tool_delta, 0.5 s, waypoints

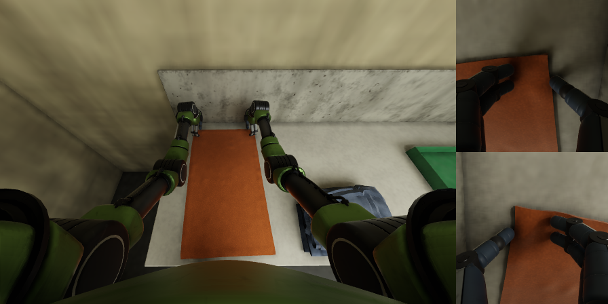R 140 753 644, 3 100 -7, 35 -7 -93, 46, tips 0 -32 146, 12 31 146, -12 31 146. L -189 753 638, -2 100 -7, 25 7 97, 45, tips 0 31 145, 12 -31 147, -12 -31 146. Base. Head 0 57. Camera 772, 0 84 54, 100 0 0

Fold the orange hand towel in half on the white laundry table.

R500505505500500499462t500523493i500482496m500482496 L500495504501500500464t500478494i500517496m500518496 B501500500 E501500
